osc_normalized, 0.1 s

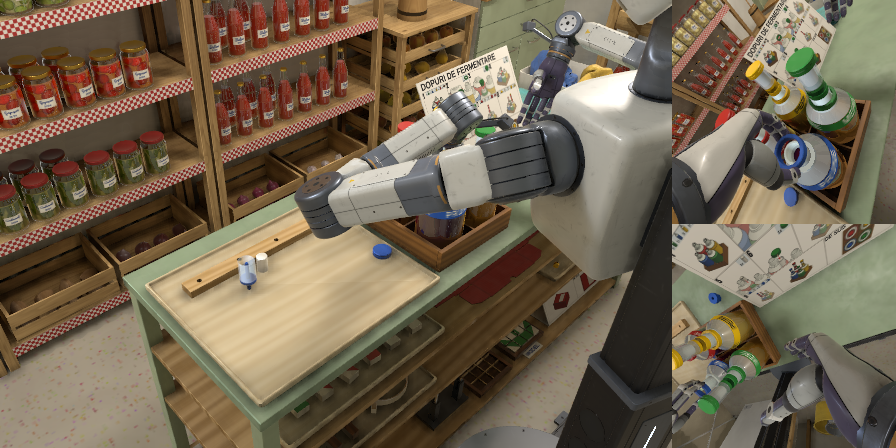R 576 -223 269, -58 75 -33, 37 -13 -92, 96, tips 15 -12 123, 21 106 124, 4 106 125, -13 107 122, -28 104 102. L 447 85 220, 0 0 -100, -94 34 0, 50, tips 16 -14 124, 24 -80 125, 6 -79 125, -10 -43 56, -22 -42 51. Base. Camera -549 753 963, 74 -30 -61, -37 -93 0

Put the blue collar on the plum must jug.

[0.000, 0.000, 0.000, 0.000, 0.000, 0.000, -1.00, 0.000, 0.000, 0.000, 0.000, 0.000, 0.000, 0.000, 0.000, 0.000, 0.000, 0.000, 0.000, 0.000, 0.000, 0.000, 0.001, 0.000, -0.010, 0.000, 0.000, 0.000, 0.26, 0.000, 0.000, 0.000, 0.000, 0.000, 0.000, 0.000, 0.000, 0.000, 0.000, 0.000, 0.000, 0.000, 0.000, 0.000, 0.000, 0.000, 0.000]
